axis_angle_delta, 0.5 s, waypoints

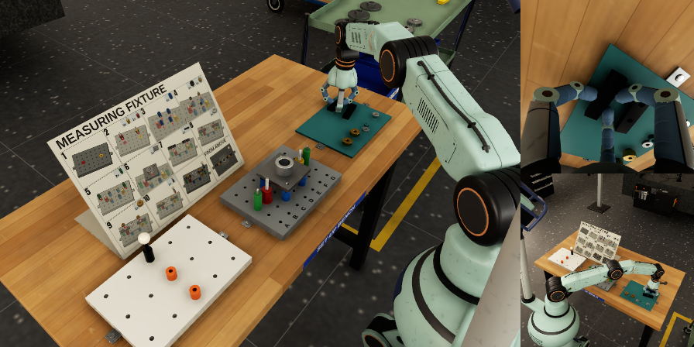R 523 -450 847, 0 0 -100, -100 -3 0, 26, tips 0 -24 132, 17 11 131, -17 11 131. Base. Camera 4 610 1619, 45 -57 -69, -78 -63 1

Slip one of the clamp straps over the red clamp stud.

position: -0.2 1.1 3.2; gripper: 1.1; thumb: 0.0 0.6 -0.2; index: -0.3 -0.4 -0.2; middle: 0.3 -0.4 -0.2
base: 0.0 0.0 0.0
